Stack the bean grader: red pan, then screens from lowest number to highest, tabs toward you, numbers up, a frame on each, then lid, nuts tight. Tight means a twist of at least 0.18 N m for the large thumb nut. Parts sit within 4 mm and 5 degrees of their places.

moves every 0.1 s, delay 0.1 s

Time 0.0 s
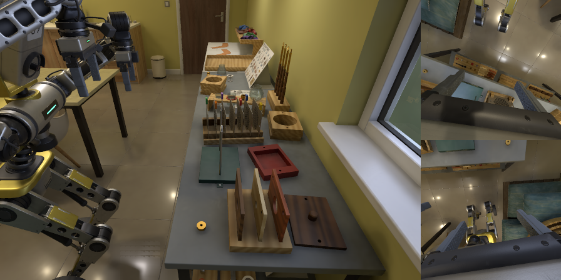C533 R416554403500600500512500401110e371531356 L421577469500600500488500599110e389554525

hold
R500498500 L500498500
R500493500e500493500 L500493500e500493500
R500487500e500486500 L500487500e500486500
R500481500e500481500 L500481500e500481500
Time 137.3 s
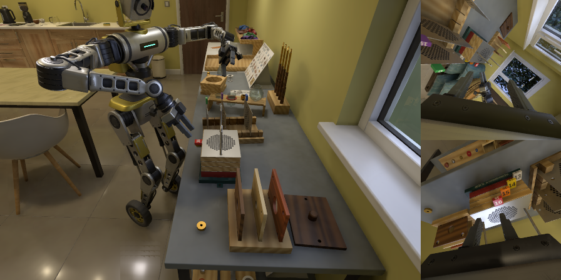C533 R478614441555583497517492598038e380551426 L519578521497550413539421453075e504553639

R495473474505509515500 L492492453511500498500
R494474473504509515500 L492491453511500497500
R493474473504509515500e518483502 L491491453510500497500
R493474474503510515500e520482503 L490492453510500497500
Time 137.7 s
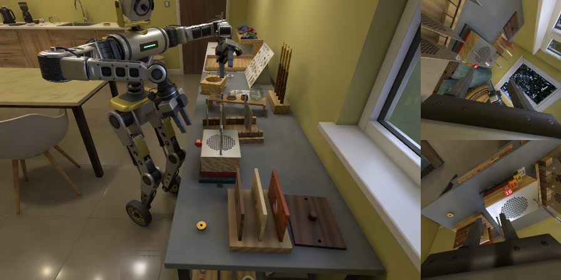C533 R476602430535594498532490594038e385546426 L515574500499563422536428441075e515544615

R493474473502510515500e523484504 L491491453510500498500
R493475472502510516500e525486506 L491491454510501498500
R494479472502510515500e527487507 L492491456510501498500
R495485474501509513500 L492492459509500498500
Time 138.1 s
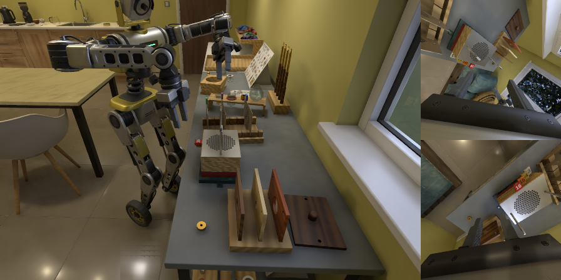C533 R473591418513599500547494588038e394538428 L511571480501574433533437430075e517535589

R496492483500505508500 L493493467507500498500
L495495477505501498500
L498496488
L500498496500500500500
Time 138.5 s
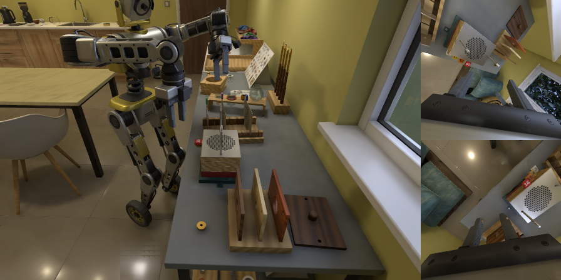C533 R471587411500600501554499584038e401536430 L508568466503582442530444423075e511531569

R501500500
L500501501
hold
hold
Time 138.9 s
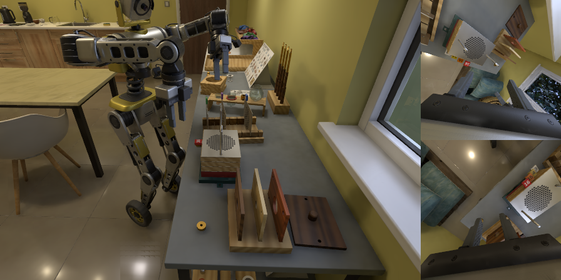C533 R471587411500600500554500584038e401536430 L508567465503582442530445423075e510531568

B500500502
B500500506
B500500512
B500500517
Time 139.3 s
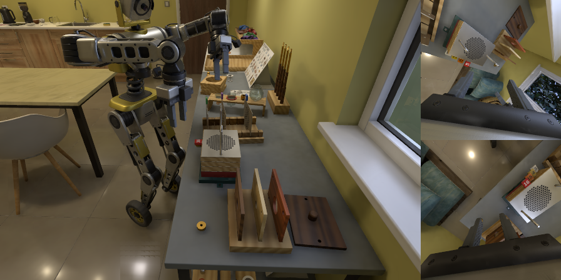C533 R472587411500600500554499584038e402536430 L508567465503582442531445423075e510531569

B500500521
B500500526
B500500531
R501500501 L501500501 B500500535
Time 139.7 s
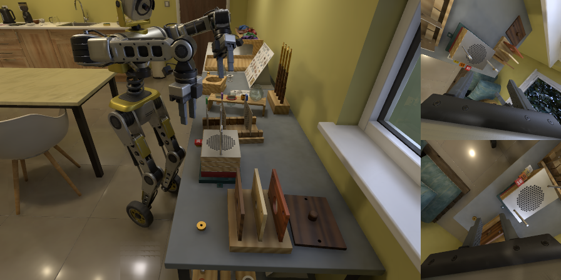C533 R481587416500600500548499588038e410536430 L514567472507582443536444425075e509531575

B500500539
B500500544
B500500548
B500500552
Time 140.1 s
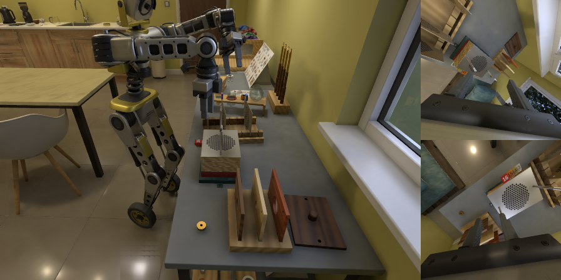C533 R497587426500600500538500593038e425536431 L523567486513582444544444430075e506531588

B500500556
B500500559
R501500501 B500500562
B500500566
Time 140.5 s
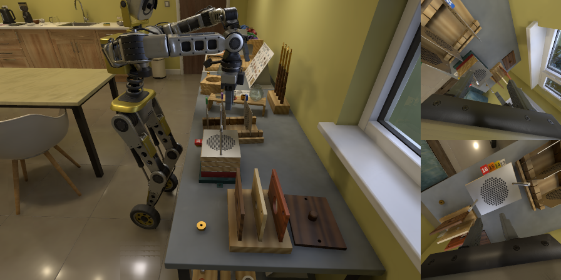C533 R517587443500600500522500598038e445536437 L532567507522582447556444438075e499531604

L500500501 B500500570
B500500572
B500500574
B500500577
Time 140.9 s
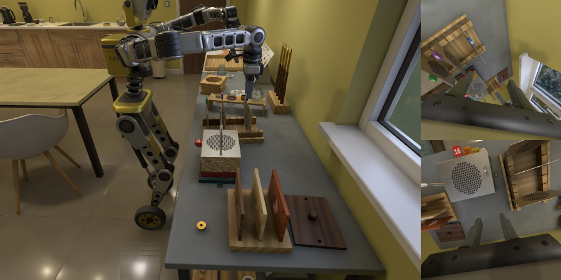C533 R537587469500600500501500600038e468536448 L539567534533582453567444451075e486531623

B500500579
L500500500500499500500 B500500581
B500500583
B500500584
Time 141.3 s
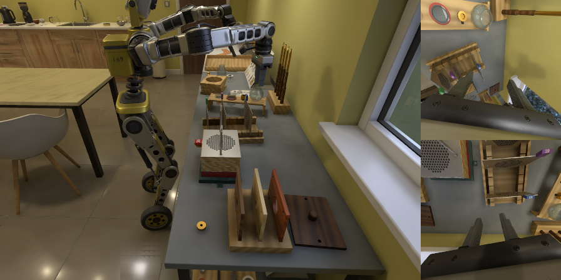C533 R554587503500600500477500597038e492536466 L540567567543582462577444469075e468531641

B500500585
B500500586
B500500587
B500500587
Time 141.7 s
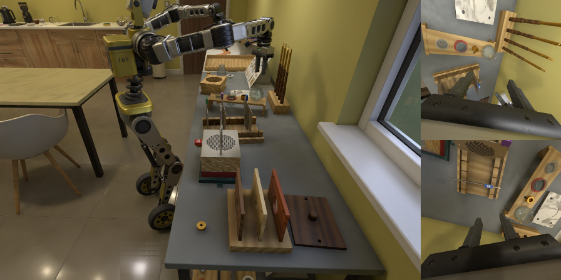C533 R562587543500600500453500588038e511536491 L532567601552582475583444490075e443531654

B500500587
B500500587
B500500586
B500500585
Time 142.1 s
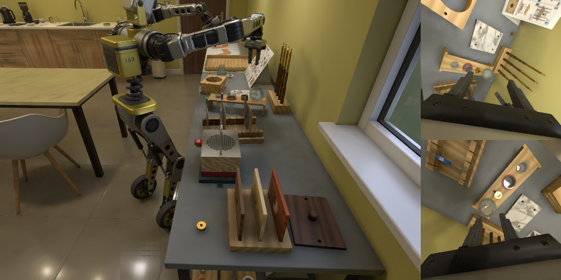C533 R559587585500600500432500573038e524536522 L515567633557582489582444512075e416531661

B500500584
B500500583
B500500581
B500500580
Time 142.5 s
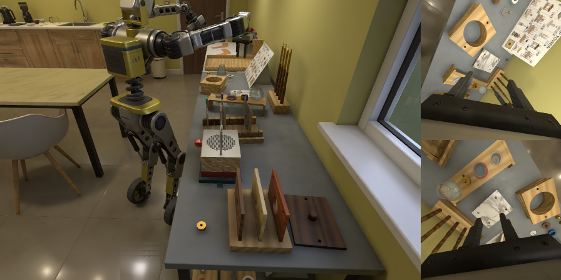C533 R546587623500600500415500553038e528536553 L492567659558582504577444532075e388531660

B500500578
B500500575
B500500572
B500500570
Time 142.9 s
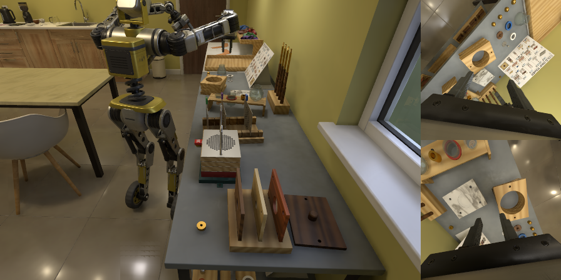C533 R526587655500600500405500532038e525536582 L464567677555582517567444549075e364531653

B500500567
B500500563
B500500560
B500500557
